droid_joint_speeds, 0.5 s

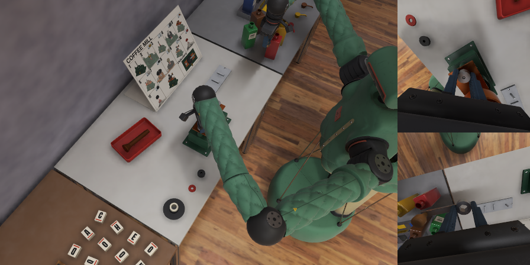R joints 116 67 -84 130 -62 106 -91, 509 -303 242, 0 0 -100, 38 93 0, 33. L joints 111 41 -98 106 106 -91 -92, 740 135 142, 0 0 -100, 41 -91 0, 26. Torso joints 481. Camera 691 897 1384, 4 -51 -86, -99 -15 4

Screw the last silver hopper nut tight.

[0.00, 0.00, 0.00, 0.00, 0.00, 0.00, 0.00, 1.00, 0.00, 0.00, 0.00, 0.00, 0.00, 0.00, -0.03, 0.67, 0.000]
